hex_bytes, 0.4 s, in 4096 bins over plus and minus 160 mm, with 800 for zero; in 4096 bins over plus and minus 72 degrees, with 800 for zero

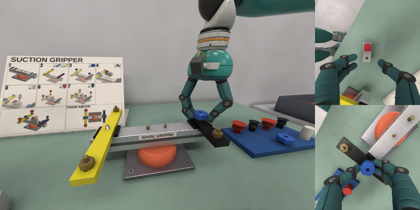R 112 115 247, 0 100 0, -80 0 59, 27, tips 0 -23 145, 12 21 147, -12 21 147. L -275 124 83, -1 100 0, -68 -1 74, 48, tips 0 33 146, 12 -32 147, -12 -32 147. Base. Head -24 20. Camera 226, 0 34 94, 100 0 0

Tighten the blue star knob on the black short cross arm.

8157FC8037F9802C6FE718008008008008008008008008008008008008008008009D9800800800800800800800800800800800800800800
